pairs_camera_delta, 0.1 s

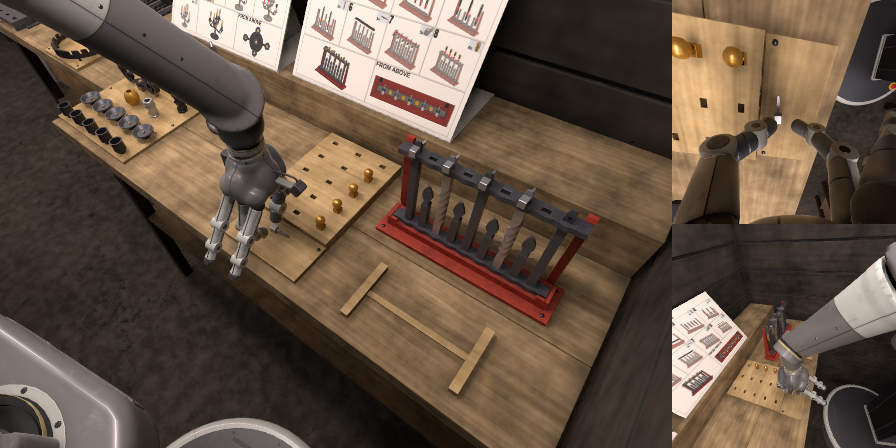R -130 -4 798, 6 62 78, -55 67 -50, 18, tips 0 -22 175, 30 125 157, 0 20 178, -30 124 157. Base. Camera 668, -6 -61 -79

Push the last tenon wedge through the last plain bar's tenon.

position x=-2 y=+8 z=+3 rotation rx=+0.0 ry=+0.1 rz=-0.1 grip=+1 thumb thumb_x=+0 thumb_y=+0 thumb_z=+0 index index_x=+0 index_y=+0 index_z=+1 middle middle_x=+0 middle_y=-1 middle_z=+0 ring ring_x=+0 ring_y=+0 ring_z=+0 | base forward=+0 left=+0 turn_left=+0.0
